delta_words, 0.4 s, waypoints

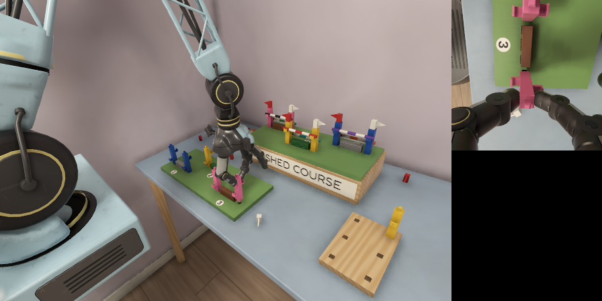R -15 418 563, 2 100 4, 72 -5 69, 12, tips 0 -19 175, 30 94 176, 0 16 177, -30 98 175. Base. Camera 544, -6 50 87, 99 12 0

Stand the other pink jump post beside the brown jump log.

R left 1 down 7 away 2 cw 1 close 12t500516493i500500500m500476489r500497501 B500500500
